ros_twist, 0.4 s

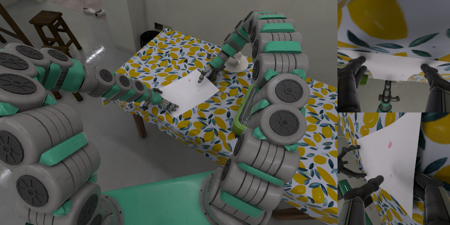R 637 -322 39, -24 60 -77, 28 -71 -64, 43, tips 0 -30 146, 12 30 147, -12 30 146. L 560 -104 19, 25 -65 -71, 91 41 -6, 120, tips 0 69 145, 12 -68 147, -12 -68 147. Camera 19 -13 731, 54 -10 -84, -18 -98 0

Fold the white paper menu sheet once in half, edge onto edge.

right_twist: {linear: {x: 0.020, y: -0.002, z: 0.030}, angular: {x: 0.00, y: 0.00, z: 0.00}}
right_gripper: {position: 0.016}
right_thumb: {thumb_x: 0.000, thumb_y: 0.020, thumb_z: 0.000}
right_index: {index_x: 0.000, index_y: -0.017, index_z: 0.000}
right_middle: {middle_x: 0.000, middle_y: -0.013, middle_z: 0.000}
left_twist: {linear: {x: 0.000, y: 0.000, z: 0.000}, angular: {x: 0.00, y: 0.00, z: 0.00}}
left_gripper: {position: 0.121}
left_thumb: {thumb_x: 0.000, thumb_y: 0.000, thumb_z: 0.000}
left_index: {index_x: 0.000, index_y: 0.000, index_z: 0.000}
left_middle: {middle_x: 0.000, middle_y: 0.000, middle_z: 0.000}
